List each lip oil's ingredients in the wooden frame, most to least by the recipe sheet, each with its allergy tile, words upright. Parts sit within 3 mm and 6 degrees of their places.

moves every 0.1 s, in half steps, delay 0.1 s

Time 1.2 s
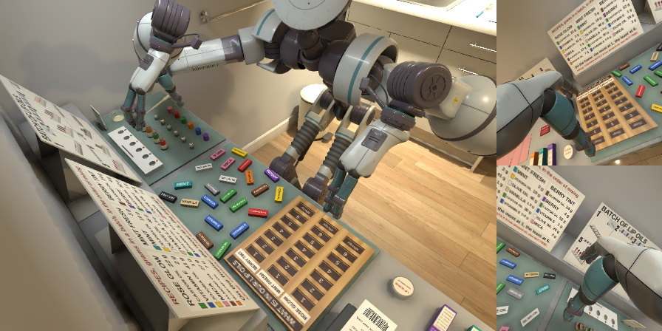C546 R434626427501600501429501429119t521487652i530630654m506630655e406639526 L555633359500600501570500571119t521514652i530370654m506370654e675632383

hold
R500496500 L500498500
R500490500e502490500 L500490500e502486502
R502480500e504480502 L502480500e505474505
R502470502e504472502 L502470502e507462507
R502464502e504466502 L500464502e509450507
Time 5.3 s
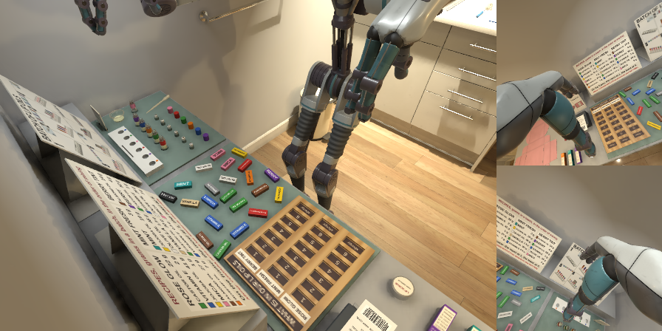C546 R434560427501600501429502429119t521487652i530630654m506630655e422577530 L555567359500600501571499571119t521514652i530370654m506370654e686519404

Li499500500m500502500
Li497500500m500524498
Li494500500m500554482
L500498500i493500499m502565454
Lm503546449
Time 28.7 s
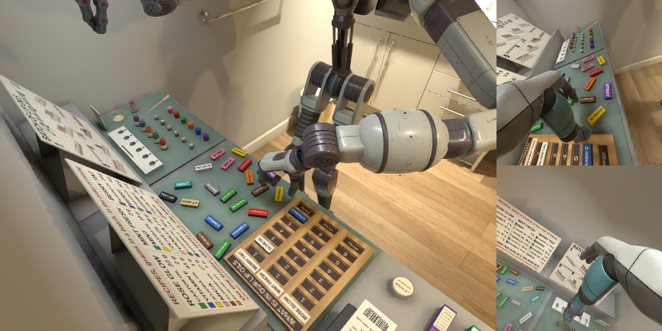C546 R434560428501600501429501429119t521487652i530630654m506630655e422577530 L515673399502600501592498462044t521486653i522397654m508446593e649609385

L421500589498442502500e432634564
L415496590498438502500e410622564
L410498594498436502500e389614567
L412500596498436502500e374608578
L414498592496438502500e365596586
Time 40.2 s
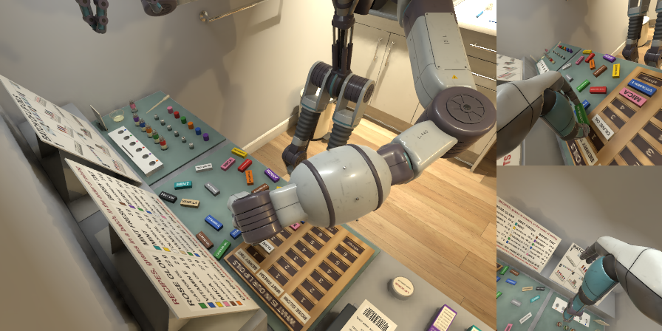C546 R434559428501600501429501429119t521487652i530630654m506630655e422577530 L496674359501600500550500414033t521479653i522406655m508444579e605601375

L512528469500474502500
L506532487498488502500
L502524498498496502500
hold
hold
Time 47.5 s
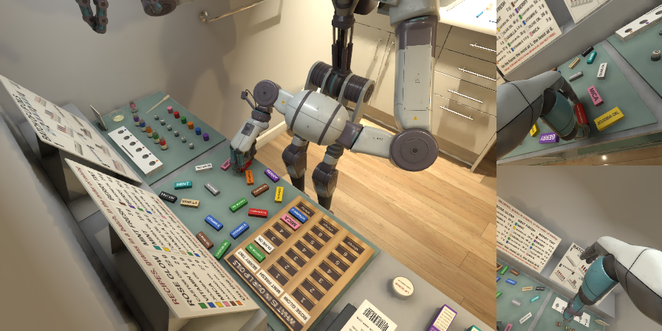C546 R434559428501600501429501429119t521487652i530630654m506630655e422577530 L492688437501600500559499581033t522479653i522405655m509446591e610648406

L500480500t500485498i501514498m500500496
L502458496500504500500m500500496
L514448484500518500500m500500496
L532452466500534500500m500500496
L556462440500556500500e620440456
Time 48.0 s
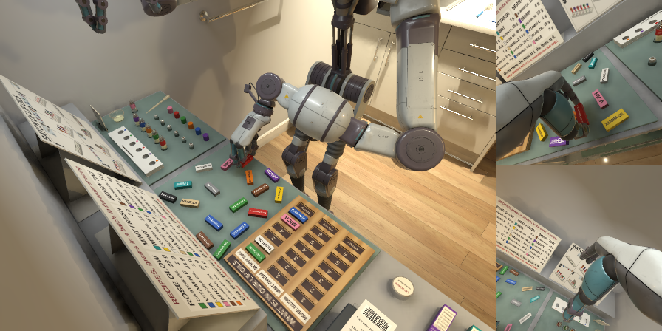C546 R434559428501600501429501429119t521487652i530630654m506630655e422576530 L493681435501600500564499577032t521478653i521405654m509446585e611645403

L572472422500576500500t501486498m500500496e662442475
L578486419502580500500e666442490
L576494422502578502500e643420483
L569500426502574502500m500498498e612394469
L561500431502566500500
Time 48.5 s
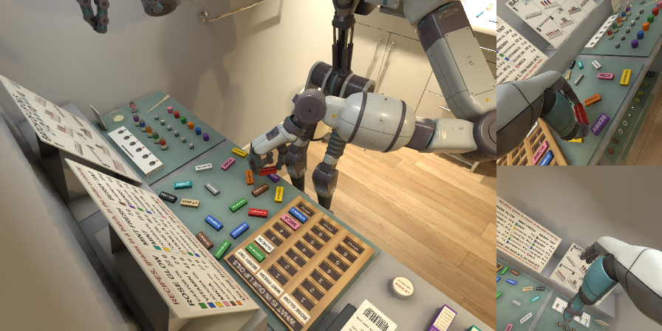C546 R434559427501600501429501429119t521487652i530630654m506630655e422577530 L512674415502600498599499516032t521478653i521405654m509446580e646628395

L554500434504560500500
L554502436504558500500
L554502436502556500500
L554502438502556500500
L554504440502556498500
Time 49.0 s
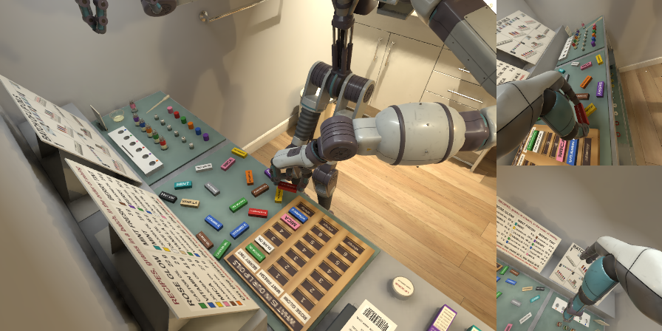C546 R434560427501600501429501429119t521487652i530630654m506630655e422577530 L526674399500600498594499466033t521478653i521406654m509444578e661605388

L549512443502552498500
L542524451502546498500
L528534467502532498500
L514536484502518496500
L507526495
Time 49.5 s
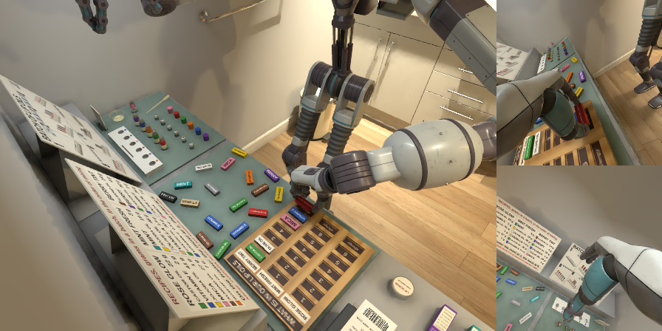C546 R434560427501600501429501429119t521487652i530630654m506630655e422577530 L538679386499600500570501428033t521478653i521406654m509444578e661603387

hold
L502500500498500500500
L500500500
hold
L500504500
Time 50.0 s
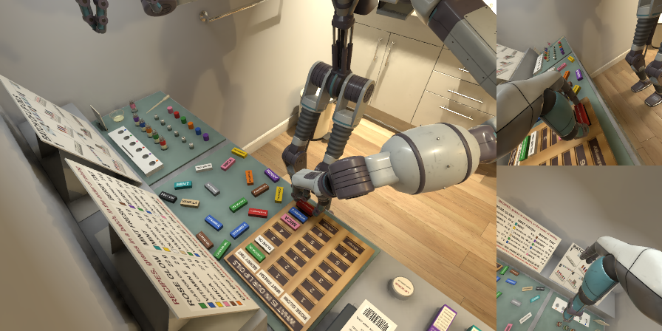C546 R434559428501600501429501429119t521487652i530630654m506630655e422577530 L538681386500600500569500427033t521478653i521406654m509444578e660605387

L502504502
L502506502
L500506500
L500506500
L500504500
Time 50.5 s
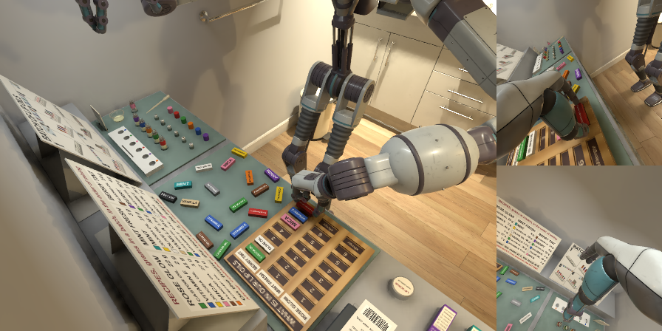C546 R434559428501600501429501429119t521487652i530630654m506630655e422577530 L538683386500600500569500427033t521478653i521406654m509444578e660605387

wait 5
L500500502
hold
hold
Lt501488499i502512499
Lt501495500i501505500
Lt500501500i500499500
hold
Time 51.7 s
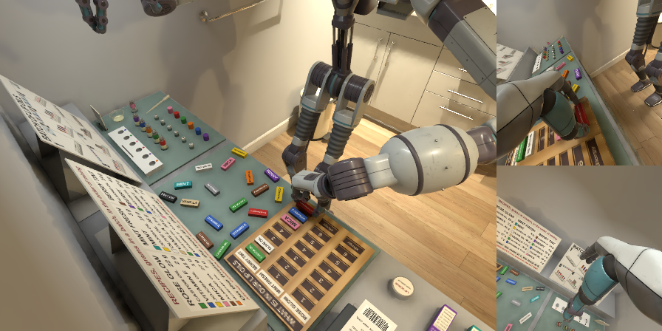C546 R434559428501600501429501429119t521487652i530630654m506630655e422577530 L538683386500600500569500427034t521479653i522405655m509444578e660605387

Li500499500
Lt500501500
Lt500502500i500498500
Lt500506500i500495500m500501503
Lt500504500i500496500m500502508
Lm500502509
L500498500m500501509
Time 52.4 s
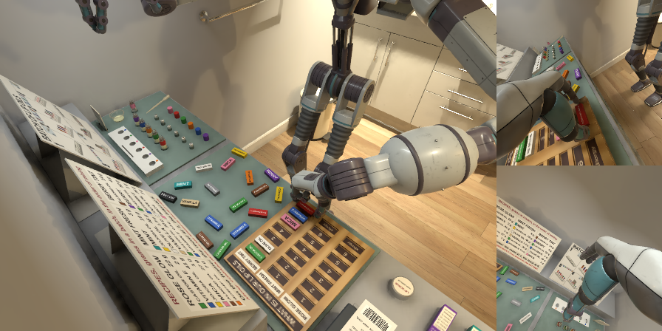C546 R434559428501600501429501429119t521487652i530630654m506630655e422577530 L538683386500600500569500427042t521485653i522400655m509445582e660605387

L500482500m500500506
L500462500t500501500i500499500m500499504
L491460505500512500500t500502500i500498500
L480470514500530500500m500500501
L461484522500552498500t500501500m500500501
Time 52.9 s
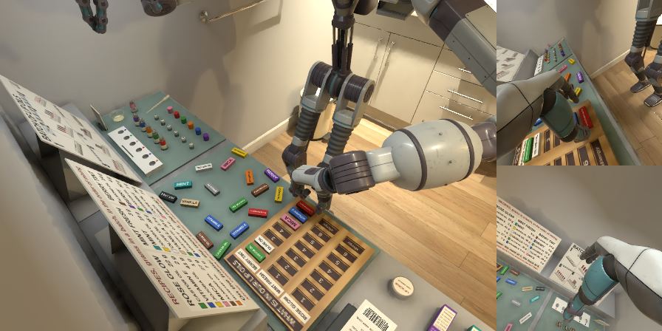C546 R434559428501600501429501429119t521487652i530630654m506630655e422576530 L538677387500600500566500425043t521486653i522398655m509446592e659604387

L446494530500572498500
L435502539500586498500e362544477
L432502542500594498500e347534482
L430498542498596498500e342526487
L430498544498596498500e343518495
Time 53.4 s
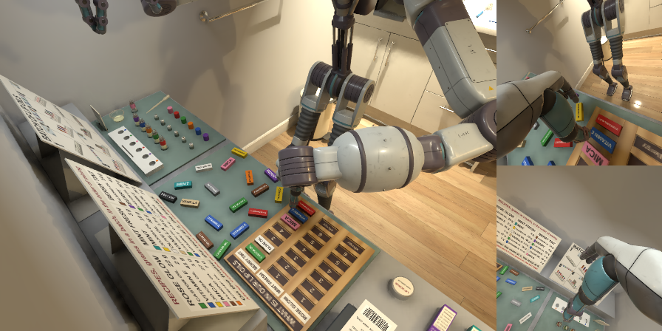C546 R434560427501600501429501429119t521487652i530630654m506630655e422576530 L524675395499600501504501400045t521487653i522397655m509446593e630614382

L434502542498592496500e351512502
L437500541498586498500e361480497
L448508534498572498500e386454490
L461516524498554498500e411446489
L480528516500532498500e442458493
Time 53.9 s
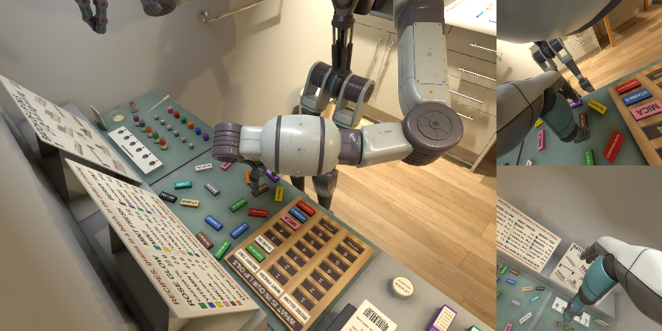C546 R434559428501600501429501429119t521487652i530630654m506630655e422576530 L507675406500600501431500428045t521487653i522397655m509446593e594611381

L491532507500516500500e468470494
L498522500e484484496
L500508500
hold
hold
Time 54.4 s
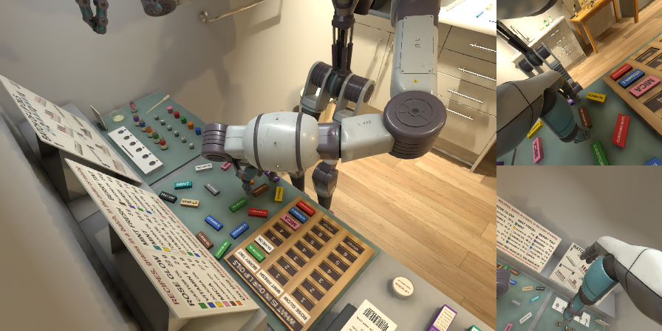C546 R434560427501600501429501429119t521487652i530630654m506630655e422577530 L504682408501600500420501440045t521487653i522397655m509446593e585605379

L500510502
L500520500
L500524500
L498520500t500498500i500501500
L500514500t500494500i500505500
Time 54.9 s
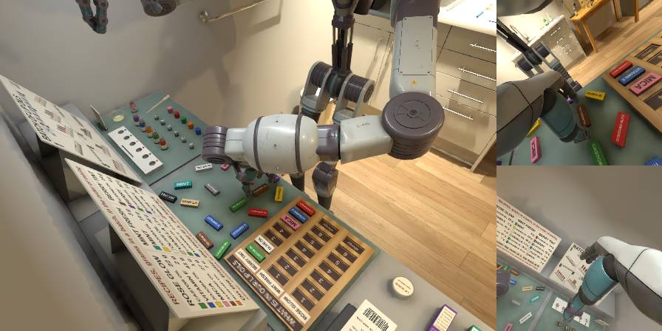C546 R434560428501600501429501429119t521487652i530630654m506630655e422577530 L504685408501600501420501440045t521487653i522397655m509446593e585606380

L500506500t500491500i500508500
L500502500t500490500i500510500
Lt500497500i500503500
Lt501493499i501507499m500500497
Lt501488498i502512498m500501496
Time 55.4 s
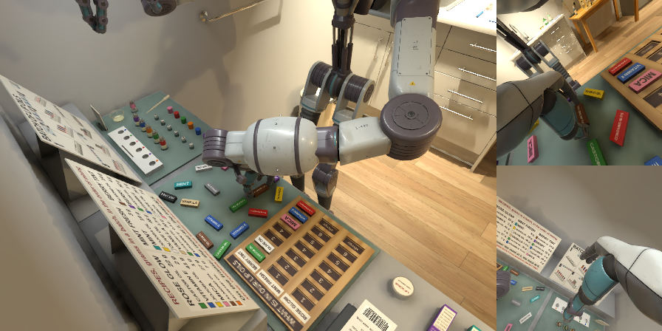C546 R434559428501600501429501429119t521487652i530630654m506630655e422577530 L504686408501600500420501440034t521479653i521404655m509446593e585607381

Lt500490499i501510499m500500498
Lt500497500i500502500m500500501
Lt500501500i500499500m500499503
Lt500502500i500498500
Lt500502500
Lt500502500i500498500
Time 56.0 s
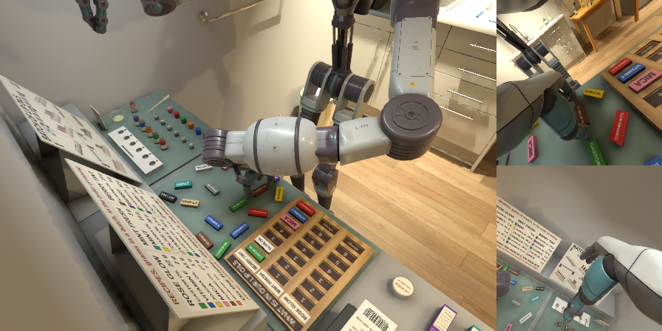C546 R434559428501600501429501429119t521487652i530630654m506630655e422577530 L504686408500600500420501440035t521480653i522404655m509445592e585607381

Lt500503500i500497500
Li500497500
hold
Lt500501500
hold
L500502500
L500506500t500498500i500502500m500501501
Lt500495500i500505500
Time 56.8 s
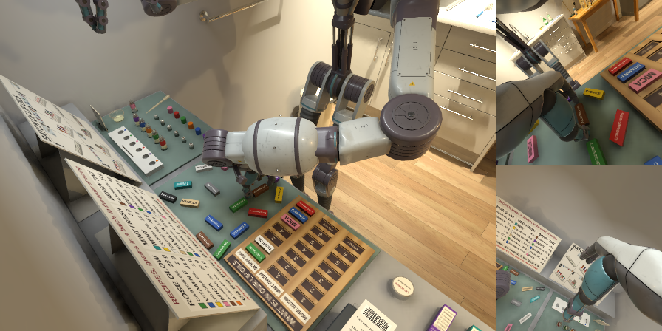C546 R434559428501600501429501429119t521487652i530630654m506630655e422577530 L504687408501600500420501440041t521484653i522400655m509445592e585607381

hold
Lt500496500i500505500
Lt500500499i500501500
Lt501495499i501506499m500500498
Lt501489499i501511499m500501496
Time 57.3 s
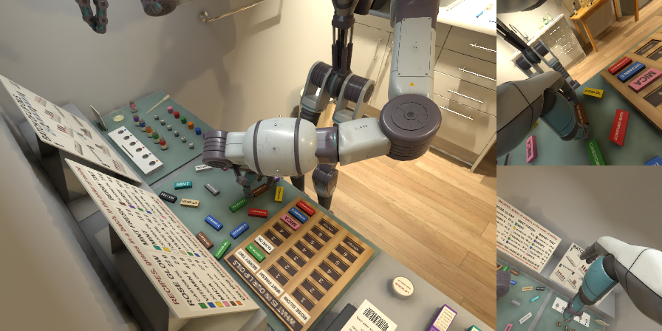C546 R434559428501600501429501429119t521487652i530630654m506630655e422577530 L504687408501600500420501440035t521480653i521404655m509446593e585608381

Lt501486498i502513498
Lm500500496
Lt501485498i502514498m500500496
Lm500500496
Lm500500496
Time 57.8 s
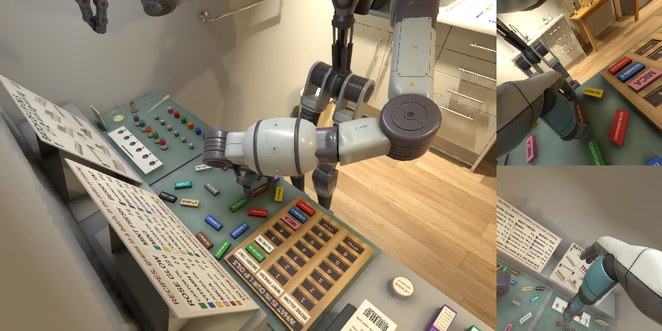C546 R434559428501600501429501429119t521487652i530630654m506630655e422577530 L504687408501600500420501440032t522479653i522406654m509447587e585608381

Li501514498m500500496
L500496500
L500478500m500500497
L500460498500498500500e500462486
L504450484500486500500m500499498e509446477
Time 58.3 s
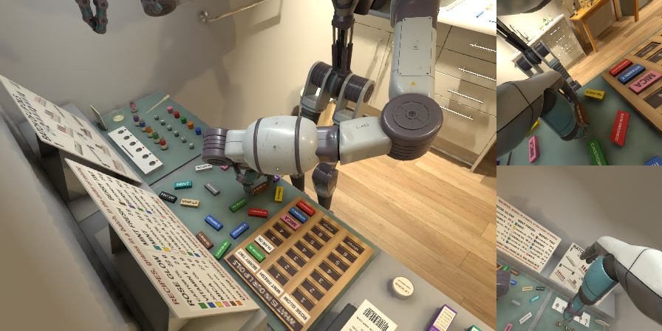C546 R434560427501600501429501429119t521487652i530630654m506630655e422577530 L504685408501600500420501440032t522479653i521406654m509446582e585607380

L506450466500468500500e529458477
L512468447500442500500m500498498e554482482
L515482427500422500500e574492485
L514490413502412500500e586500488
L517498409502406502500e593510495
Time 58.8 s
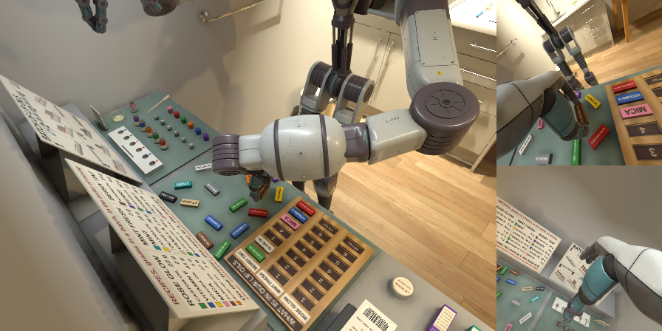C546 R434559428501600501429501429119t521487652i530630654m506630655e422576530 L506675395501600499457500410033t522479653i521406654m509444579e595598375

L517500409500404502500e599506498
L517498409500404502500e597496500
L516502413500408502500e593494501
L514502419500416504500e584492502
L512512435500432504500e566496506
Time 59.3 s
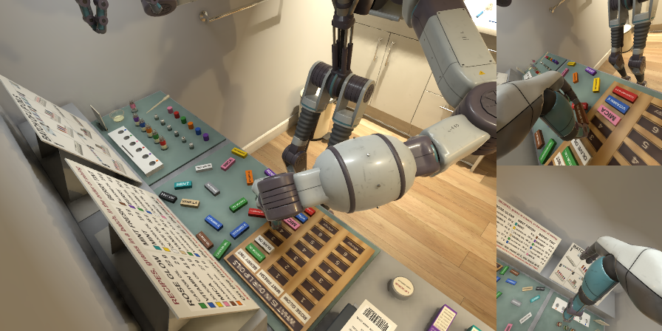C546 R434560428501600501429501429119t521487652i530630654m506630655e422577530 L511675371502600500542500409033t522479653i521406654m509444579e619598374

L510526453500450504500e547502508
L505532472498470502500
L503534488498486502500
L498520496
hold
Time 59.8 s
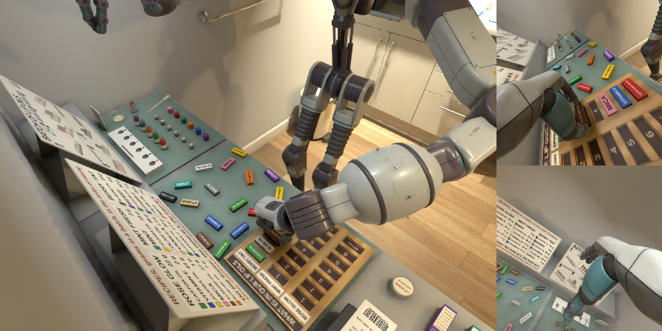C546 R434560428501600501429501429119t521487652i530630654m506630655e422577530 L512681362501600500569500428033t522479653i521406654m509444579e629599375

hold
hold
L500504500
L500504500
L500504500
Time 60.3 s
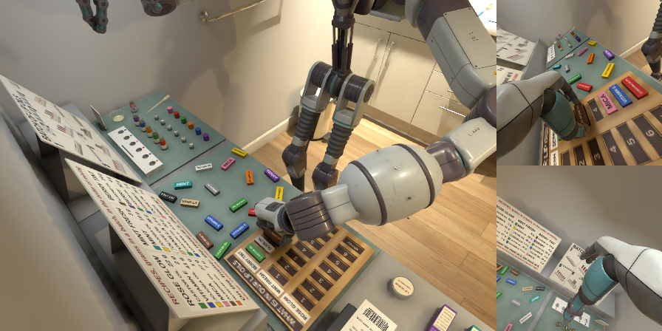C546 R434559428501600501429501429119t521487652i530630654m506630655e422577530 L512682362500600500569500428033t522479653i521406654m509444579e629599376

L500504500
L500504500
L500502500
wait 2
Lt500493499i501507499
Lt500499500i500501500
Lt500501500i500499500
hold
Lt500501500i500499500
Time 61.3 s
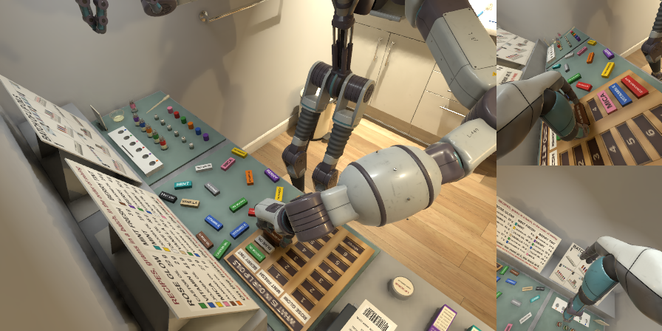C546 R434559428501600501429501429119t521487652i530630654m506630655e422577530 L512683362500600500569500428036t521480653i521404654m509444579e629600376

Lt500501500
Lt500505500i500495500m500500501
Lm500501506
Li500497500m500502509
Lt500501500m500502509
L500490500m500500507
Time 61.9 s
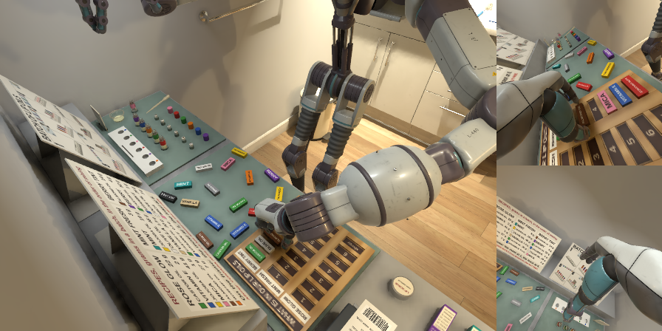C546 R434560428501600501429501429119t521487652i530630654m506630655e422577530 L512683362500600500569500427042t521485653i521399654m509446586e629600376

L500470500m500499505
L493456509500496500500t500502500i500498500
L481456526500490500500
L464470548500482500500t500501500m500500501e502486496
L445486572500470500500e494492497
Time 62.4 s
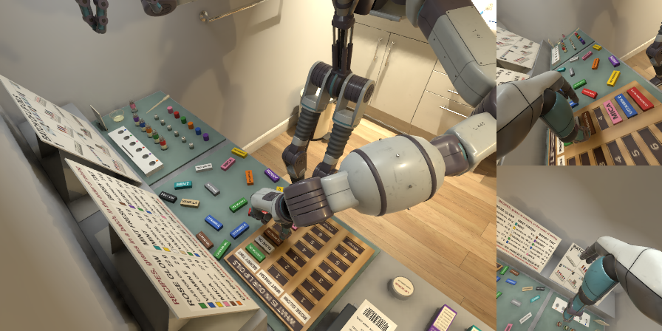C546 R434559427501600501429501429119t521487652i530630654m506630655e422577530 L509674366500600500573500431045t521487653i521398654m509445592e630597375

L431496588500464500500e484500498
L424500598502460502500e476506497
L422498599502458502500e466508498
L421498601500458502500e454512498
L421496601500460502500
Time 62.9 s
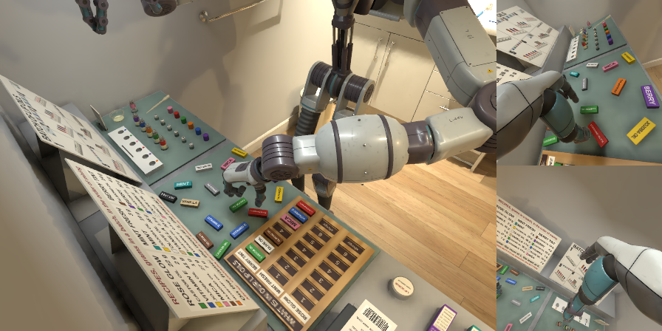C546 R434560427501600501429501429119t521487652i530630654m506630655e422577530 L490673390502600500592498461045t521487653i521397654m509446593e624597374

L423502604500460502500
L421500601500458502500
L419498601498458502500
L420498597498458502500e408558531
L424500594498460502500e403558537
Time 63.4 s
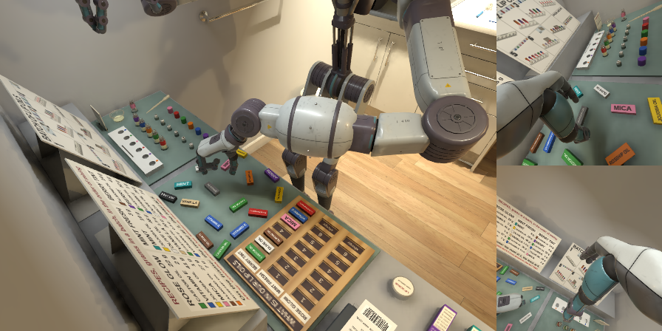C546 R434559427501600501429501429119t521487652i530630654m506630655e422576530 L471673414502600500600498495045t521487653i521397654m509446593e605607378

L436510579498466502500e413554540
L452532563498474502500e432554542
L467540540498482502500e456542535
L483540520
L495528507500496500500
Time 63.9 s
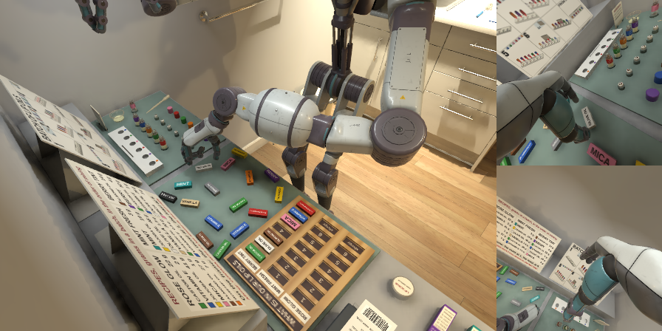C546 R434559428501600501429501429119t521487652i530630654m506630655e422576530 L455679434501600500597499524045t521487653i521397654m509446593e585621387

L500514502
hold
hold
L500512500
L500522500498502502500
